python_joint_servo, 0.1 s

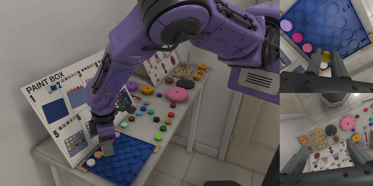R joints 170 39 42 112 -2 -107 80, 381 -187 1216, 0 0 -100, 0 100 0, 94. L joints 169 62 -31 113 93 48 -124, 346 493 840, 0 -1 -100, -85 52 0, 26. Torso joints 765. Base. Camera -70 778 1335, 60 -63 -50, -73 -69 0
right.servo_j([2.961, 0.689, 0.729, 1.959, -0.030, -1.873, 1.394])
right.gripper.move(0.094)
left.servo_j([2.945, 1.088, -0.549, 1.978, 1.624, 0.843, -2.156])
left.gripper.move(0.026)
torso.move(0.765)
base.move(0.000, 0.000, 0.000)

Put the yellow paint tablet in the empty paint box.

right.servo_j([2.961, 0.689, 0.729, 1.959, -0.029, -1.873, 1.395])
left.servo_j([2.887, 1.070, -0.583, 1.904, 1.737, 0.759, -2.228])
left.gripper.move(0.022)
